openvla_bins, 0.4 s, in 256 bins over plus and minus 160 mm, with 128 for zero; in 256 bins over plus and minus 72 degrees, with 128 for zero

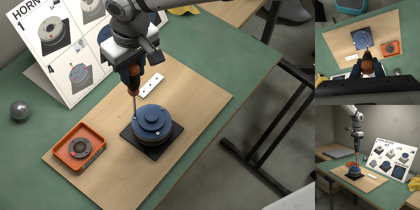R -53 -66 942, -1 54 84, -76 54 -35, 29. Camera 1014, 1 -54 -84

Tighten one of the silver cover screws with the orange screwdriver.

127 129 128 128 80 53 0
